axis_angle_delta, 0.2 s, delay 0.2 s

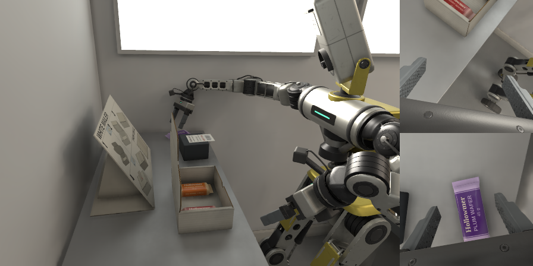R 507 -530 78, 41 15 -90, 36 -93 0, 78. L 374 270 167, 26 -59 -77, -92 -40 0, 110. Base. Camera 677 694 551, -21 -90 -39, -98 22 3

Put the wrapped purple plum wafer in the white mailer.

right position: -0.1 0.0 -5.6; rotation: -0.13 -0.99 -0.03 0.1
left position: 0.0 0.0 0.0
base: 0.0 0.0 0.0
